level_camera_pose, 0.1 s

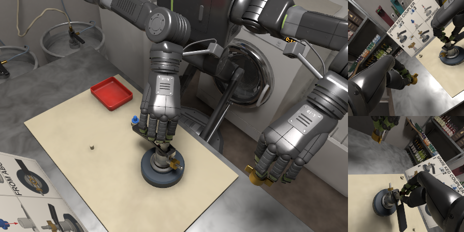R 17 480 357, -5 99 -14, 0 -14 -99, 7, tips 15 33 124, 21 56 127, 4 54 126, -12 56 122, -28 58 109. L 196 418 253, -6 99 -11, 81 11 57, 0, tips 16 -39 124, 21 -49 125, 4 -56 126, -12 -47 122, -28 -49 109. Base. Camera 1528, 6 76 65, 100 -8 0
R504620339495599486500486401007t500500500i500500500m500500500r500500500l500500500 L549605313494599489581511557000t500500500i500500500m500500500r500500500l500500500 B500500500

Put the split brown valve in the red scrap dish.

R504620339495599486500486401000t500505500i500499498m500498500r500496500l500496500 L549604313t499490497i500502499m501510495
